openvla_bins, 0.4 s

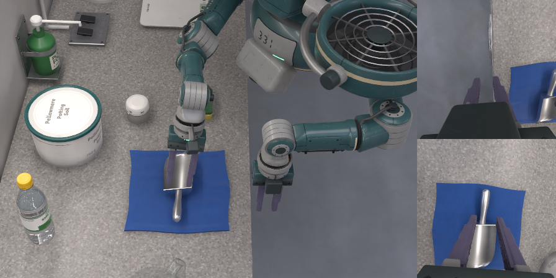R -68 94 1469, -16 81 56, -99 -11 -12, 35. L 128 145 1390, -3 65 76, -100 0 -4, 22. Camera 1278, 3 -65 -76

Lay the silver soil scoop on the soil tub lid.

128 131 131 128 128 128 113 128 131 132 128 128 128 72
